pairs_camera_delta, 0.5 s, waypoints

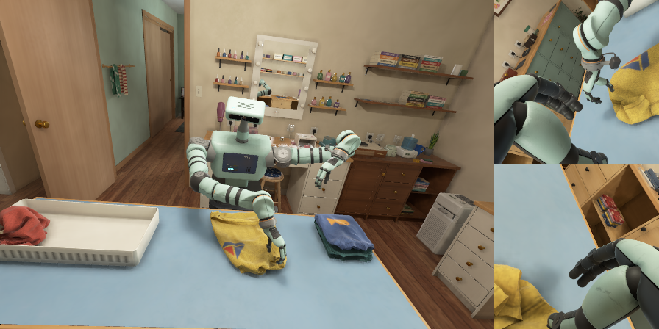R 103 338 830, -12 91 41, 59 39 -70, 43, tips 13 11 104, 18 67 105, 3 67 105. L 304 76 902, -18 92 35, 70 -13 70, 52, tips 12 -7 104, 18 -72 105, 3 -72 105. Base. Camera 1514, 11 -91 -41

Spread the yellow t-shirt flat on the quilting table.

R: position x=-11 y=+25 z=+4 grip=-7 thumb thumb_x=+1 thumb_y=+5 thumb_z=+0 index index_x=+0 index_y=-4 index_z=+0 middle middle_x=+0 middle_y=-2 middle_z=+0 | L: position x=+0 y=+0 z=+0 grip=+1 thumb thumb_x=+0 thumb_y=+0 thumb_z=+0 index index_x=+0 index_y=+1 index_z=+0 middle middle_x=+0 middle_y=+1 middle_z=+0 | base forward=+0 left=+0 turn_left=+0.0
